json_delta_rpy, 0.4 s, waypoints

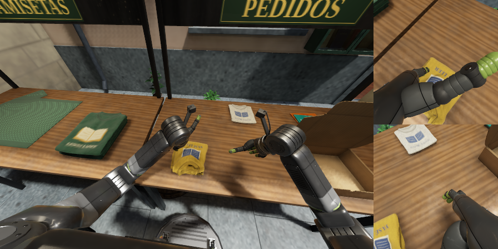R 401 -182 986, 9 64 -76, 53 -68 -51, 96, tips 15 -37 106, 21 129 107, 4 130 109, -13 131 104, -31 125 83. L 399 12 987, 9 -64 -77, -53 -68 50, 96, tips 123 -11 37, 25 -135 106, 4 -141 113, -16 -130 110, -34 -116 93. Base. Camera 73 8 1464, 69 8 -72, 11 -99 0

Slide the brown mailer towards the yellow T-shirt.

{"right": {"position": {"x": -3.9, "y": -14.6, "z": -0.7}, "rotation": {"roll": 5.3, "pitch": 8.5, "yaw": -13.3}, "thumb": {"thumb_x": 0.4, "thumb_y": 0.8, "thumb_z": 0.8}, "index": {"index_x": 0.1, "index_y": 0.0, "index_z": 0.0}, "middle": {"middle_x": -0.2, "middle_y": -0.4, "middle_z": 0.5}, "ring": {"ring_x": 0.0, "ring_y": 0.1, "ring_z": -0.1}, "little": {"little_x": 0.4, "little_y": -0.5, "little_z": 0.7}}, "left": {"position": {"x": -3.1, "y": -28.3, "z": -1.8}, "rotation": {"roll": -5.7, "pitch": 8.3, "yaw": 13.3}, "thumb": {"thumb_x": 0.0, "thumb_y": 0.0, "thumb_z": 0.1}, "index": {"index_x": 0.1, "index_y": -1.1, "index_z": -1.0}, "middle": {"middle_x": 0.0, "middle_y": 0.0, "middle_z": 0.1}, "ring": {"ring_x": -0.1, "ring_y": -5.3, "ring_z": -4.1}, "little": {"little_x": -1.0, "little_y": -4.0, "little_z": -3.0}}, "base": {"forward": 0.8, "left": -0.1, "turn_left": 0.0}}
